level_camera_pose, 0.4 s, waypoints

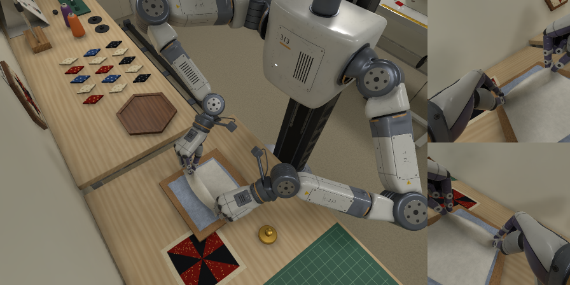R -73 797 464, -3 93 -35, -73 -26 -63, 0, tips 13 36 125, 17 51 125, 6 45 63, -10 43 56, -22 42 51. L 16 798 335, -38 92 8, 85 31 43, 0, tips 15 -37 126, 18 -52 126, 6 -45 63, -10 -43 56, -22 -42 51. Base. Camera 859, 0 81 58, 100 0 0
R482699366497593465427474437000t500500500i500500500m500500500r500500500l500500500 L504700334462592508585531543000t500500500i500500500m500500500r500500500l500500500 B500500500

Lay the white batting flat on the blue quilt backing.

R482703367501595469426480436000t503518494i503484494 L505704334462592508584531543000t501479493i502519492m500500501
